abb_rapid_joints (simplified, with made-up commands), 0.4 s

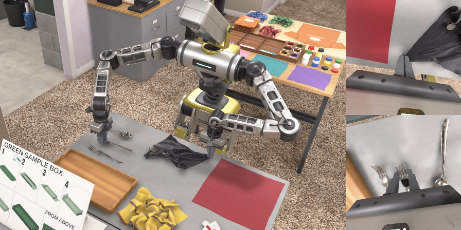R joints 68 55 -84 88 -102 78 -61, 470 -319 846, 0 -1 -100, -100 -8 0, 23. L joints 62 51 -90 132 62 -85 81, 287 157 852, 1 -2 -100, -1 -100 2, 2. Torso joints 431. Base. Camera 1433 566 1952, -71 -38 -59, -50 86 5
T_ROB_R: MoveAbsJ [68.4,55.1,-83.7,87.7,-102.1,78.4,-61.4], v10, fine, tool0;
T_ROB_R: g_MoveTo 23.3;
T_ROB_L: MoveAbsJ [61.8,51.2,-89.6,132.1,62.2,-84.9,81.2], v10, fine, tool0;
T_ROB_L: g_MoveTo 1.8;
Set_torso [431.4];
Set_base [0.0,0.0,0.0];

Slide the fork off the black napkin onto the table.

T_ROB_R: MoveAbsJ [67.1,55.5,-83.7,86.2,-102.3,76.9,-58.9], v40, fine, tool0;
T_ROB_R: g_MoveTo 0.0;
T_ROB_L: g_MoveTo 0.0;
Set_base [-0.2,0.0,0.0];
